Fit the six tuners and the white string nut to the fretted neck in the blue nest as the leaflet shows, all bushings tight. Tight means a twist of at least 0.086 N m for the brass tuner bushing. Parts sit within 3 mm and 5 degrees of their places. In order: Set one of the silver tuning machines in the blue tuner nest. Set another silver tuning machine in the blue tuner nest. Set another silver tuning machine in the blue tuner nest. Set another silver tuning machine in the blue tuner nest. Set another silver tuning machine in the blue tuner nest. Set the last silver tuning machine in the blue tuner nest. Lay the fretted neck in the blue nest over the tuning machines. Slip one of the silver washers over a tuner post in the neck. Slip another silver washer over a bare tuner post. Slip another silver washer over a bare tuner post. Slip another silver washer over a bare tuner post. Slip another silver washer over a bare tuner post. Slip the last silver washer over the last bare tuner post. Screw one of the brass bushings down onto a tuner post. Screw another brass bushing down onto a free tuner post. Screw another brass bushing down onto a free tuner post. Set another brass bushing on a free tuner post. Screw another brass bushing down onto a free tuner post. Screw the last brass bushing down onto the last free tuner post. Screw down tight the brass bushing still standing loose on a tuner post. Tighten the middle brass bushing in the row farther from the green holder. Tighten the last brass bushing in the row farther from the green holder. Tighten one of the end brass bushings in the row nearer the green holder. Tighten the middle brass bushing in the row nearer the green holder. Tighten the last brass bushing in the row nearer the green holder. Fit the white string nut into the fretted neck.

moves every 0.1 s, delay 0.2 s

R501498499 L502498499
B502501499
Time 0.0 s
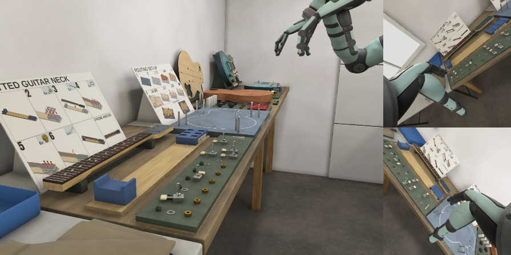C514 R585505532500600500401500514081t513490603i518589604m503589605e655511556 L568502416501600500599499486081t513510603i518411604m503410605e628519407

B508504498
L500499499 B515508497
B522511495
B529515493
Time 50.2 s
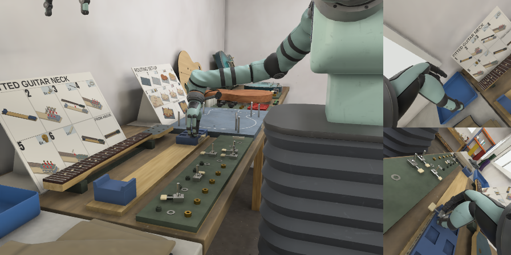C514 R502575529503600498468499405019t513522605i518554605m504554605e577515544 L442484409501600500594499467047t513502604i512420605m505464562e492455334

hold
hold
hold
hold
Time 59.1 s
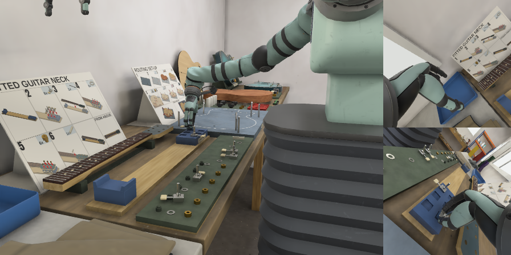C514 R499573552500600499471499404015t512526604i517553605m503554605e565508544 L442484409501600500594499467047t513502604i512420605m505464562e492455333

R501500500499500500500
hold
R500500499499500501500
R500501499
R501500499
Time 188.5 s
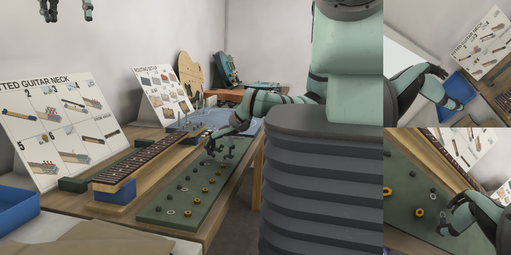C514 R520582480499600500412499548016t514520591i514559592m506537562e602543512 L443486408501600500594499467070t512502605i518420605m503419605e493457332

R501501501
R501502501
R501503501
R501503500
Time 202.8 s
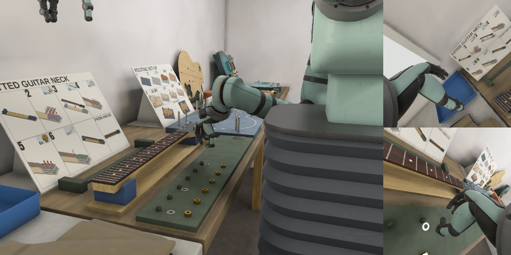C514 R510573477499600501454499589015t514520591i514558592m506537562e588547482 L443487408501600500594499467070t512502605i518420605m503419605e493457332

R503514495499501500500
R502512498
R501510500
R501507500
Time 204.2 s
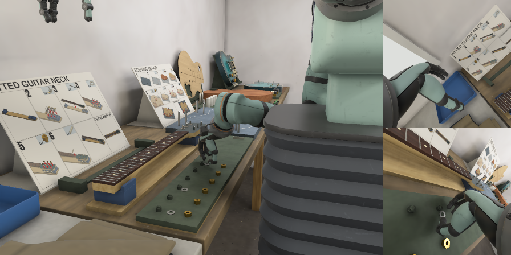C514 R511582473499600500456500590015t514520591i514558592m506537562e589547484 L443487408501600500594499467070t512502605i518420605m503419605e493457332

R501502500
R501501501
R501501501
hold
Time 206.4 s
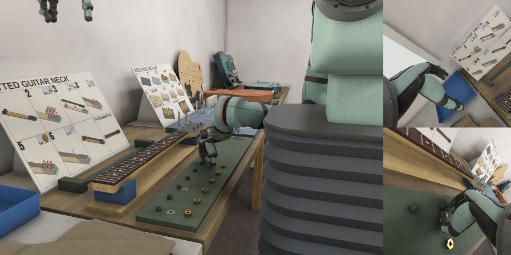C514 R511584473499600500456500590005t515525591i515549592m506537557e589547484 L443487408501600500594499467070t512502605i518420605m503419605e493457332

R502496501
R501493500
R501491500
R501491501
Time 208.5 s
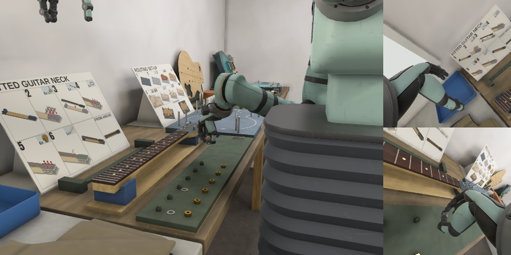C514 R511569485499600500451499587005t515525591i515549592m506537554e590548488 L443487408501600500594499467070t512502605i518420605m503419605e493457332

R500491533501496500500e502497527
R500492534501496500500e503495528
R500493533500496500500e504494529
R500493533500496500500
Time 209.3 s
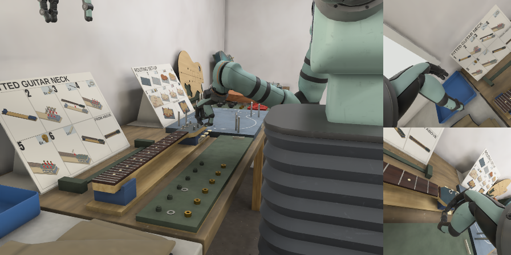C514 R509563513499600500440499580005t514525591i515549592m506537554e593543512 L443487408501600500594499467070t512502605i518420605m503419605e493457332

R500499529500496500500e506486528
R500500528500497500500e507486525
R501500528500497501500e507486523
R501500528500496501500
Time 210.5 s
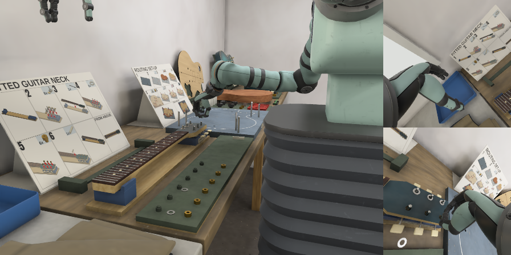C514 R508565549498600501428498570000t515532590i516543591m505536561e600527537 L443486409501600500594499467070t512502605i518420605m503419605e493457332

R501504502t500501499i500498499
R501504500t501503498i501495498m500500498
R501502500m500500497
R501501499
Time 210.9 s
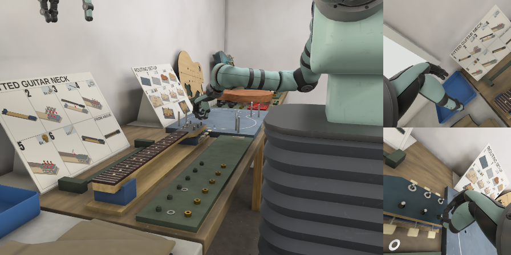C514 R508568550498600502428498569000t515534590i516543592m505536562e600527538 L443486408501600500594499467070t512502605i518420605m503419605e493457332

Rm500500497
Rt500504498
R501498500m500500497
hold
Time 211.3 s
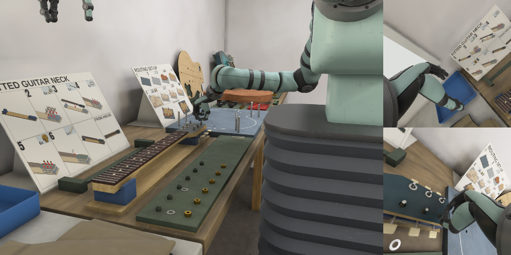C514 R508569550498600502428498569000t515534591i516542592m505537558e600527537 L443486409501600500594499467070t512502605i518420605m503419605e493457332

Ri501496497m500500497
hold
Rm500501498
R500499499i500496498
R499500499
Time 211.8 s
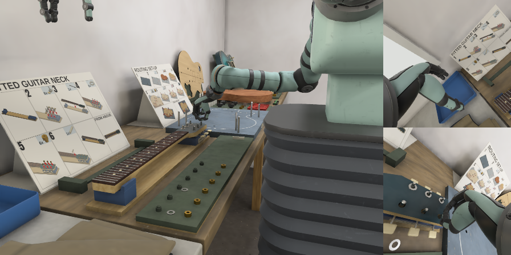C514 R508568550498600502428498569000t514534590i517542591m505537555e600527538 L443486409501600500594499467070t512502605i518420605m503419605e493457332

R499501500
R500501500t501504498
R500502499
R501504499
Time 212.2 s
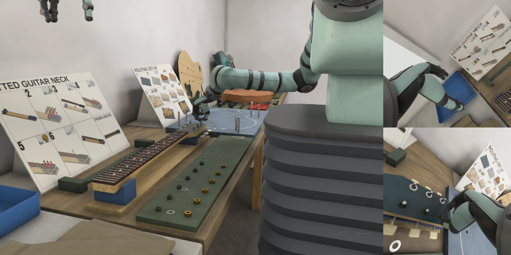C514 R507569550498600502428498569000t514534590i516542591m505537554e600527537 L443486408501600500594499467070t512502605i518420605m503419605e493457332

R501506500
R501508500
R501510500
R501511500
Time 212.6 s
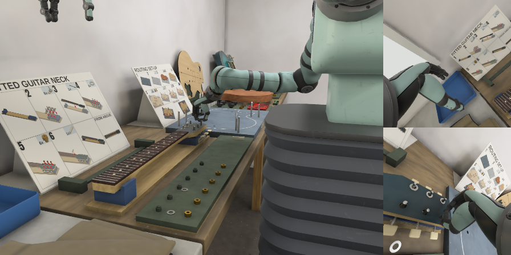C514 R507569550498600502428497569000t514534589i516542591m505537554e600527537 L444486408501600500594499467070t512502605i518420605m503419605e493457332

R501511500
R501512500
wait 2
R501510500
R501507500
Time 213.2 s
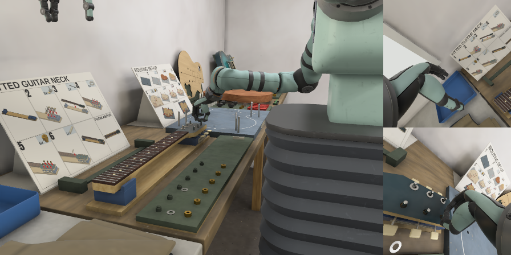C514 R507570550498600502428497569000t514534588i516542590m505537554e599527537 L444486408501600500594500467070t512502605i518420605m503419605e493457332

R501502500
R501497500
R501492500
R501487499e500495505
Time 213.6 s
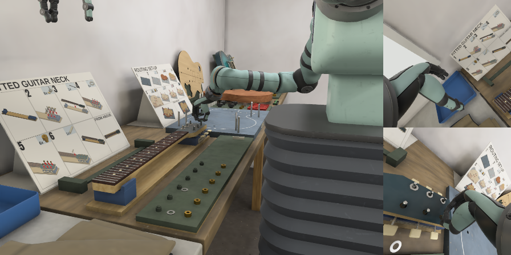C514 R507569550499600501428498569000t514534590i516542591m505537554e600527537 L443487408501600500594499467070t512502605i518420605m503419605e493457332

R502484499
R502485499
R501490499
R500494500
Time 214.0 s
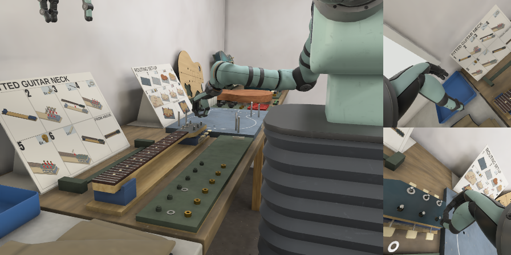C514 R507564550498600502428498569000t514534590i516542591m505537554e600525539 L443486408501600500594499467070t512502605i518420605m503419605e493457332

hold
R501498500
hold
hold
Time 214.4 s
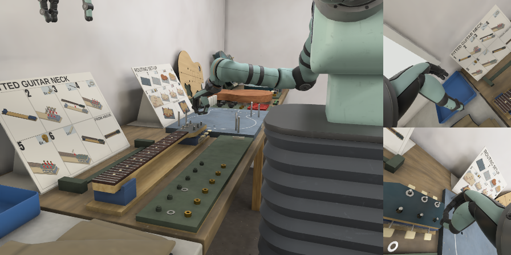C514 R507562550498600502428498569000t514534590i516542591m505537554e599525539 L443486409501600500594499467070t512502605i518420605m503419605e493457332

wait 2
R501499499500502500500t501504498i501497498m500500501
R502499498500504500500
R503499496500507500500t501503499i500499499m500500502
R504499494500511500500t501500500i500502500m500500505
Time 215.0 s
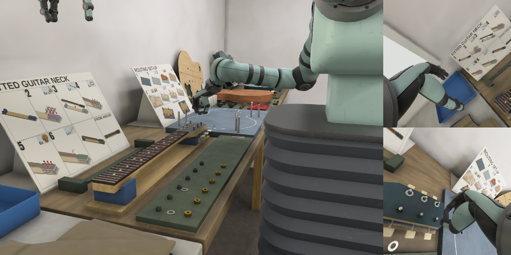C514 R507562550498600502429498571000t514534590i517542591m505537554e599526538 L443486409501600500594499467070t512502605i518420605m503419605e493457332

R504499492500514501500t500497500i499506500m500500505
R505499491500515500500t500498500i499504500
R506500491500516500500t500496500i499506500m500499504
R505500491500517500500i499503500
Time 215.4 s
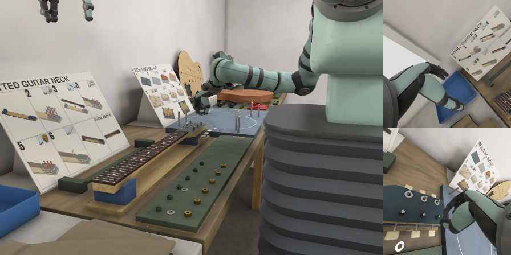C514 R509563548498600501443498582000t515532590i516546591m505537559e596531532 L443486409501600500594499467070t512502605i518420605m503419605e493457332

R505500490499517500500t500496500i499504500
R506500490500517500500m500500501e487513477
R506499491500517499500t500496500i499504500e486512476
R505499491500517499500t500498500i500502500
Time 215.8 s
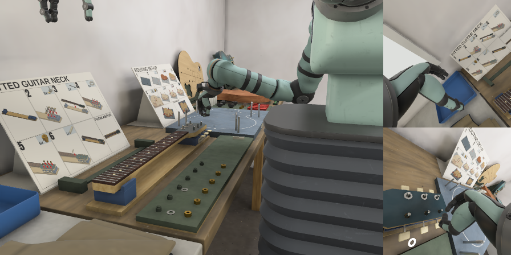C514 R511563543498600500466499594002t514529590i515550591m505536562e592538522 L443486408501600500594499467070t512502605i518420605m503419605e493457332

R505500491500517500500t500497500i500503500
R505500491500517500500t500497500
R505500490500517499500t500496500i499503500
R505500491500517499500
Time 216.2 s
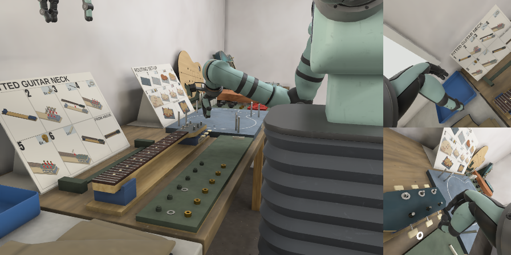C514 R513563540498600501492499600007t514526590i515553591m505536562e586543509 L443486408501600500594499467070t512502605i518420605m503419605e493457332

R505500491500517500500t500497500i499503500
R505500491500516500500t500497500i500503500
R505502492500515499500e488500480
R505503493501513499500t500498500i500502500
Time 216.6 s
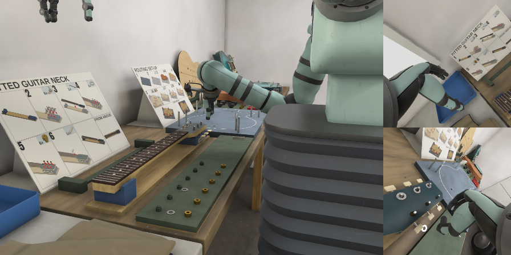C514 R516564535499600500518500598012t514522590i514557592m505536562e579545496 L443486408501600500594499467070t512502605i518420605m503419605e493457332

R504506496501510500500
R503510498500506500500
R501513498500503500500
R501514499
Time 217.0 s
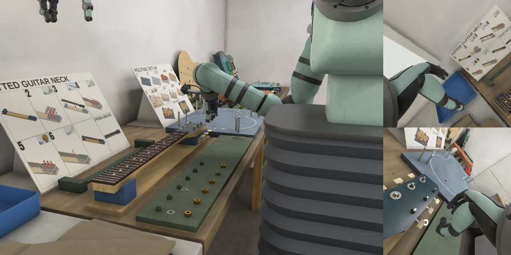C514 R517567533499600501536500593015t514520590i514559592m505536562e577545491 L443487408501600500594499467070t512502605i518420605m503419605e493457332

R501513500
R501511501
R501507501
R501503501
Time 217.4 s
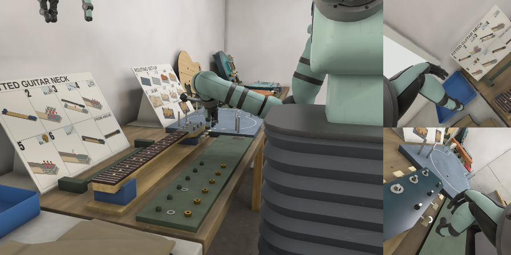C514 R517573532500600501537499593015t514520590i514559592m505536562e579545492 L443486408501600500594499467070t512502605i518420605m503419605e493457332

hold
hold
R501499500
hold
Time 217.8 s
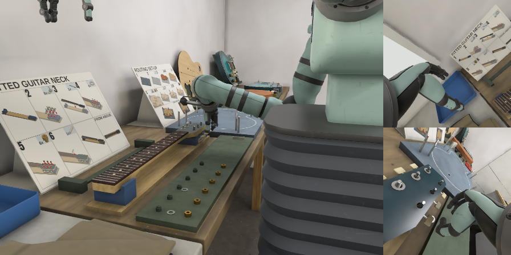C514 R517575533500600501537499593015t514520590i514559592m505536562e579545492 L443486408501600500594499467070t512502605i518420605m503419605e493457332

hold
R501500500
hold
R501501500
R501503500
R501505500
R502505500
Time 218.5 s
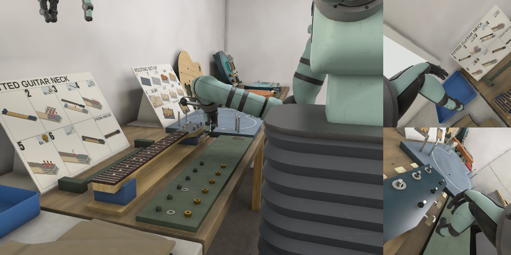C514 R517576533500600501537499593015t514520590i514559592m505536562e580545493 L443486408501600500594499467070t512502605i518420605m503419605e493457332

R502506500
R501507500
R501507500e502499507
R501506500
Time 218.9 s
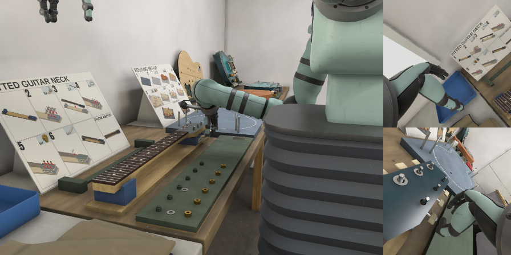C514 R517579532500600501537499593015t514520590i514559592m505536562e580546493 L443486408501600500594499467070t512502605i518420605m503419605e493457332

R501506501
R501506500
R501505500
R501504500
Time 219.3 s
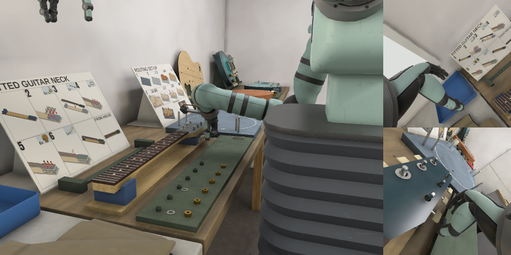C514 R517582532500600501537499593015t514520590i514559592m505536562e581545495 L443487408501600500594499467070t512502605i518420605m503419605e493457332

R501503501
R501501501
hold
R501499500
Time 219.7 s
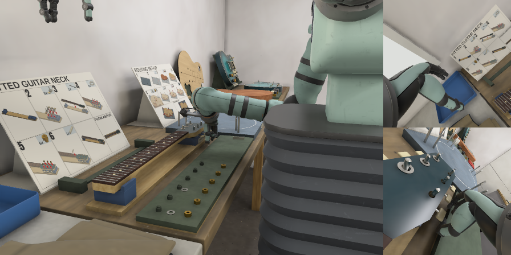C514 R517585533500600501537499593015t514520590i514559592m505536562e582545496 L443487408501600500594499467070t512502605i518420605m503419605e493457332

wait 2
R501499500
R501500500
R501502500
R501503500
R501503500
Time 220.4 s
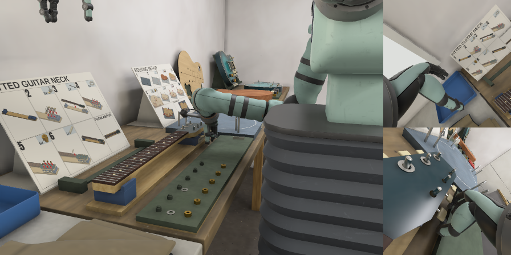C514 R517585532500600501537499593015t514520590i514559592m505536562e582545496 L443486408501600500594499467070t512502605i518420605m503419605e493457332

R501503500
R501502500
R501502500
hold
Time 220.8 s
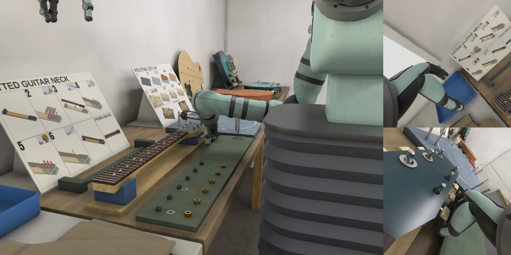C514 R517587532500600501537499593015t514520590i514559592m505536562e582545496 L443486408501600500594499467070t512502605i518420605m503419605e493457332

hold
R502500500
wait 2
Rt500502500i500497500
Rt500505500i500495500
hold
Ri500495500
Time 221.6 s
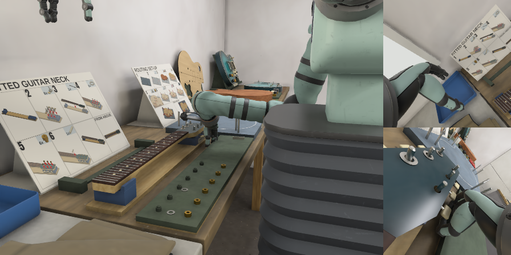C514 R517588532500600501537499593014t514520590i514558592m505536562e582545497 L443487408501600500594499467070t512502605i518420605m503419605e493457332

Ri500495500
Rt500502500i500495500
Rt500502500i500495500
Rt501503500i501495500
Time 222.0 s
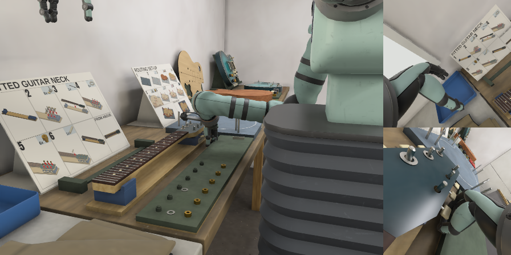C514 R517588532500600501537499593007t514525590i515552592m505536562e582545497 L443487408501600500594499467070t512502605i518420605m503419605e493457332

Ri501495500
Rt500503500i501495499
Rt500503500i501495499
Rt500504500
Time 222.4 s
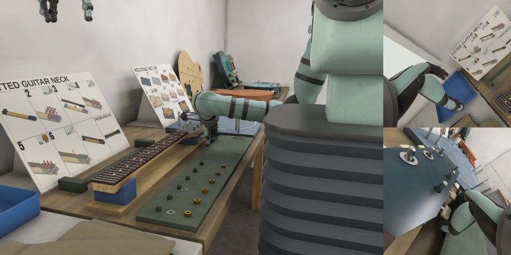C514 R517588532500600501537499593001t515528590i516546592m505536562e582545497 L443487408501600500594499467070t512502605i518420605m503419605e493457332

Rt500504500i500498500
Rt500504500
Rt500504500
Rt500505500
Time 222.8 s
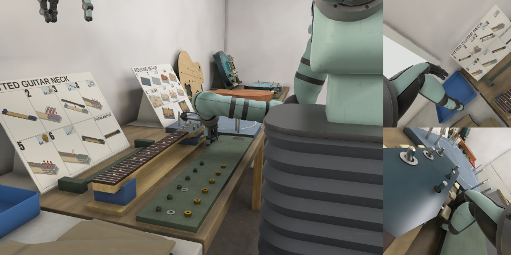C514 R517588532500600501537499593000t515531591i516543591m505536562e582545497 L443487408501600500594499467070t512502605i518420605m503419605e493457332

Rt500501499i500499499
Rt500503498i500496498m500500499
Ri501495497m500500497
hold
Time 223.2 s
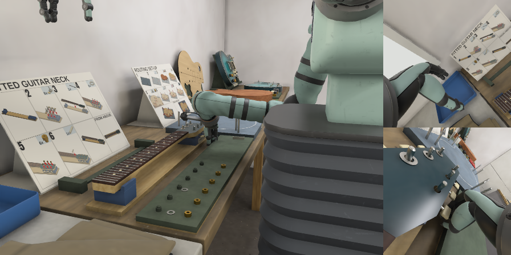C514 R517588532500600501537499593000t515534591i516543592m505536562e582545497 L443487408501600500594499467070t512502605i518420605m503419605e493457332

R501498500t501503498i501496498m500500497
R500497500m500500497
R500495500
R501492500m500500497
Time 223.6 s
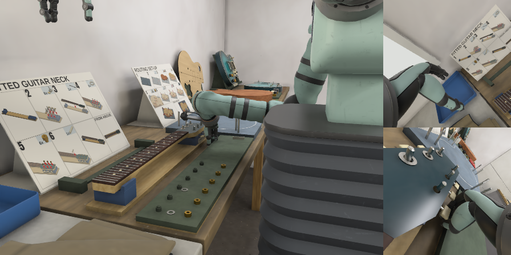C514 R517587532500600501537499593000t515533590i517542591m505537559e582545496 L443486408501600500594499467070t512502605i518420605m503419605e493457332

R501491500
R501492500m500500497
R502491501
R502491501m500501498
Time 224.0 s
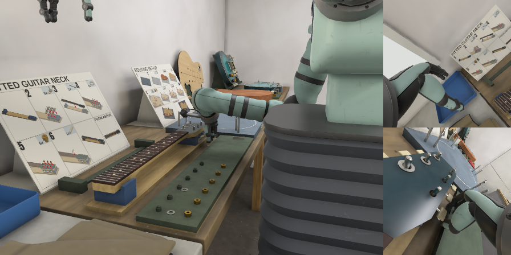C514 R517584532500600501537500593000t515533590i517542591m505537556e582545495 L443486408501600500594499467070t512502605i518420605m503419605e493457332

R501494500
hold
hold
hold
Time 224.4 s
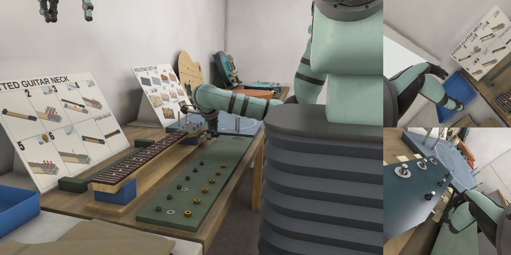C514 R517582532500600501537499593000t515533590i517542591m505538554e581546494 L443487408501600500594499467070t512502605i518420605m503419605e493457332

R501498500i500498498m500500501
R501497500t500502499i500501499m500499504
R501495500t500496500i499507500m500500505
R500494500t500498500i499505501m500499507
R500494499t500493501i499509501m500500505
R501494498500500501500t500497501i499503501m500500502e500500501
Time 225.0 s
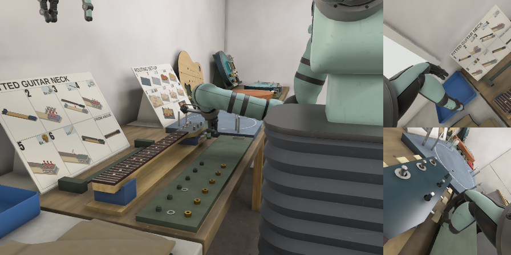C514 R517581532500600501537499593000t515532590i516545591m505537558e581545494 L443486408501600500594499467070t512502605i518420605m503419605e493457332

R500495496499499502500t500493500i499507500m500500501
R499496494499499502500t500498500i499502500m500500501
R498498492500499502500t500493500i499507500
R498499492500499502500t500497500i500502500
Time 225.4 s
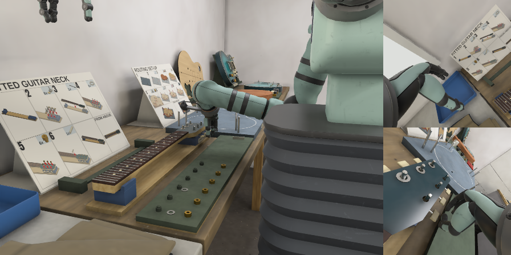C514 R517579531498600500536501593005t515527591i515552592m505537562e581546493 L443487408501600500594499467070t512502605i518420605m503419605e493457332

R498499491499499503500t499493500i499507499
R497499490499499503500t500498500i500502500
R498500490500498502500t499493501i499507500
R498500491500498502500t500497500i500502500
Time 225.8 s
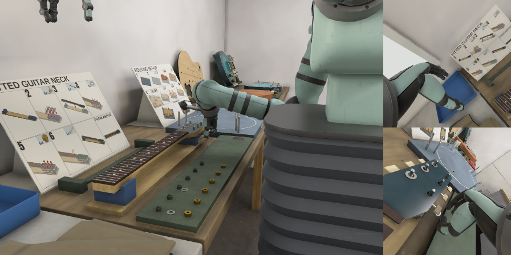C514 R515579527494600499535503594014t514521591i514558591m505537562e582546491 L443486408501600500594499467070t512502605i518420605m503419605e493457332

R498499493499499503500t499492500i499507500
R498499494t500498500i500502500
R499499496500499501500t498494500i499507500
R500499498500499501500t499491504i499510505
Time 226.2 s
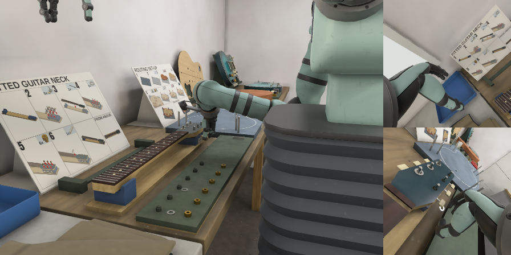C514 R513579523491600499533504594022t514515591i514563592m505537562e582546490 L443486408501600500594499467070t512502605i518420605m503419605e493457332

Rt499487509i499515511
Rt500485512i500517512
Rt501487510
Rt502492505
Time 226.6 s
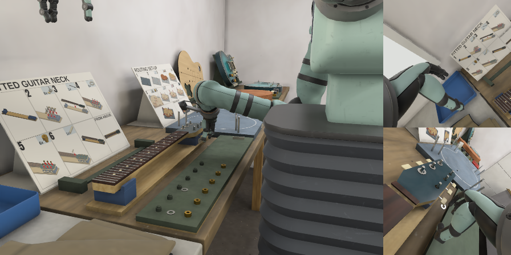C514 R513579522490599498532505595040t513505597i512577600m505537562e583546490 L443487408501600500594499467070t512502605i518420605m503419605e493457332

Rt500497502
Rt499498500
hold
R501499500
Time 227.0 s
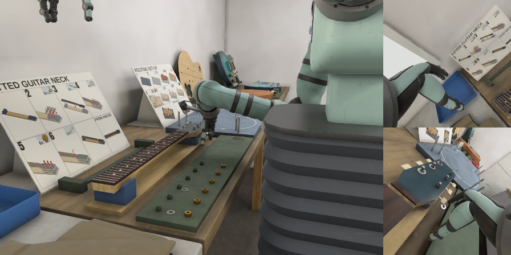C514 R513579522490599498532505595055t513494605i513585605m505537562e583546490 L443487408501600500594499467070t512502605i518420605m503419605e493457332

R501499499
R500501499
R499502498
R500502498e499500504
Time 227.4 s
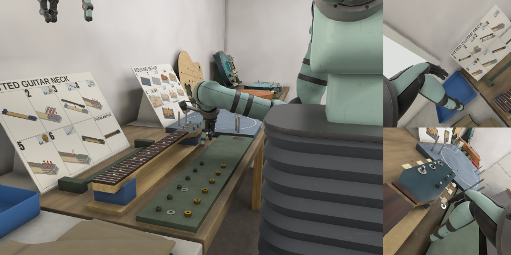C514 R513580521490599498532505595056t512493604i513585605m505537562e583546490 L443486408501600500594499467070t512502605i518420605m503419605e493457332

R500503498
R500504499
R500504499
R501504499
